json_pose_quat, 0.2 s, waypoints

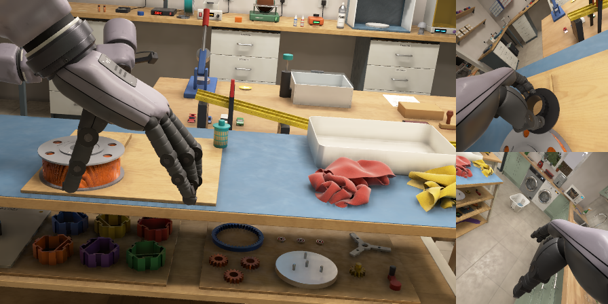R 487 -386 321, 0 0 -100, 100 0 0, 96, tips 15 -12 123, 26 105 124, 5 106 125, -16 106 122, -40 102 103. L 412 482 144, 0 0 -100, 28 -96 0, 47, tips 16 -15 125, 23 -77 125, 5 -77 125, -12 -43 55, -28 -40 51. Base. Camera 512 -925 557, 13 93 -35, 99 -11 6
{"right": {"position": [0.487, -0.386, 0.321], "rotation": [0.000, -0.707, -0.707, 0.001], "gripper": 0.096, "thumb": [0.015, -0.012, 0.123], "index": [0.026, 0.105, 0.124], "middle": [0.005, 0.106, 0.125], "ring": [-0.016, 0.106, 0.122], "little": [-0.040, 0.102, 0.103]}, "left": {"position": [0.412, 0.482, 0.144], "rotation": [0.001, -0.990, -0.141, 0.002], "gripper": 0.047, "thumb": [0.016, -0.015, 0.125], "index": [0.023, -0.077, 0.125], "middle": [0.005, -0.077, 0.125], "ring": [-0.012, -0.043, 0.055], "little": [-0.028, -0.040, 0.051]}, "base": [0.000, 0.000, 0.000]}

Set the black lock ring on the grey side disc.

{"right": {"rotation": [0.000, -0.707, -0.707, 0.000]}, "left": {"position": [0.412, 0.482, 0.143], "rotation": [0.002, -0.990, -0.141, 0.002], "gripper": 0.033, "thumb": [0.020, -0.052, 0.114], "index": [0.021, -0.057, 0.121], "middle": [0.005, -0.059, 0.119], "little": [-0.027, -0.040, 0.051]}, "base": [-0.023, -0.050, 0.050]}
